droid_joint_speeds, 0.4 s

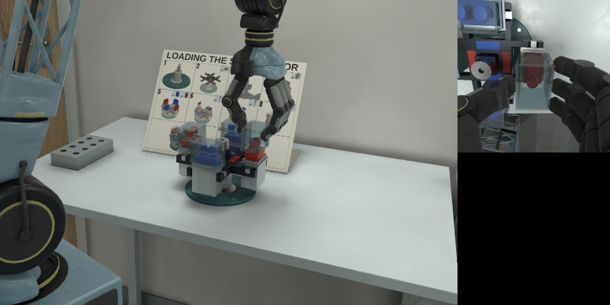R joints 5 11 5 108 -2 60 72, 625 -10 176, 1 -2 -100, 32 -95 2, 41, tips 0 -33 175, 30 31 178, 0 31 178, -30 31 178. Torso joints 322. Base. Camera -213 -663 514, 70 61 -36, 67 -74 3

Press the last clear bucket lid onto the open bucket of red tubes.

[0.05, 0.00, -0.01, 0.05, 0.09, -0.07, -0.10, 0.83, 0.000, 0.000, 0.000, 0.000, 0.000, 0.000, 0.000, 0.000, 0.000, 0.000, 0.000, 0.000, 0.000, 0.000, 0.000, 0.000]
